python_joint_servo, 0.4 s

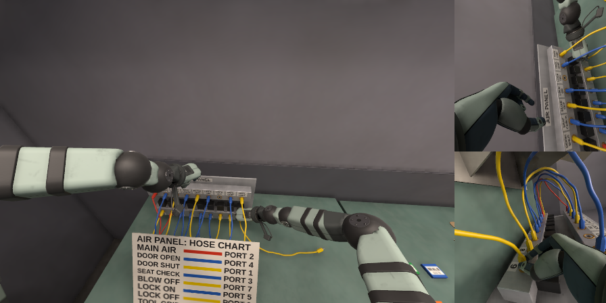R joints 85 21 50 76 -4 -8 -127, 568 -8 897, 45 15 -88, -7 99 13, 0, tips 15 31 104, 14 44 105, 6 38 53, -9 36 47. L joints 154 36 41 128 43 12 -55, 497 180 1202, 35 32 -88, -77 63 -8, 17, tips 12 -19 105, 13 -60 105, 5 -36 62, -8 -34 55. Torso joints 846. Base. Camera 142 10 1597, 81 9 -58, 11 -99 0
right.servo_j([1.484, 0.364, 0.871, 1.331, -0.065, -0.145, -2.214])
right.gripper.move(0.000)
right.move_thumb(0.015, 0.031, 0.104)
right.move_index(0.014, 0.044, 0.105)
right.move_middle(0.006, 0.038, 0.053)
right.move_ring(-0.009, 0.036, 0.047)
left.servo_j([2.691, 0.635, 0.708, 2.238, 0.748, 0.201, -0.953])
left.gripper.move(0.017)
left.move_thumb(0.012, -0.019, 0.105)
left.move_index(0.013, -0.060, 0.105)
left.move_middle(0.005, -0.036, 0.062)
left.move_ring(-0.008, -0.034, 0.055)
torso.move(0.846)
base.move(0.000, 0.000, 0.000)

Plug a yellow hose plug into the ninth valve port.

right.servo_j([1.492, 0.377, 0.865, 1.364, -0.070, -0.119, -2.219])
right.move_thumb(0.012, 0.050, 0.095)
right.move_index(0.018, 0.022, 0.094)
left.servo_j([2.694, 0.636, 0.709, 2.243, 0.750, 0.203, -0.949])
left.move_thumb(0.012, -0.018, 0.105)
left.move_middle(0.005, -0.036, 0.063)
left.move_ring(-0.008, -0.034, 0.054)
